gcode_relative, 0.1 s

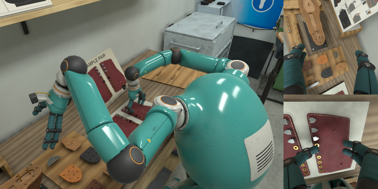R 396 135 870, 5 -15 -99, 31 -94 16, 60, tips 0 -39 138, 12 37 138, -12 37 138. L 244 625 1129, 20 54 -82, 98 -7 19, 126, tips 0 75 145, 12 -74 147, -12 -74 147. Base. Camera -338 676 1611, 64 -50 -58, -62 -79 0

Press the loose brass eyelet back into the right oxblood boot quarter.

T1 G91 G1 X0.0 Y-0.1 Z-1.9 A0.0 B0.0 C0.0 S60.0
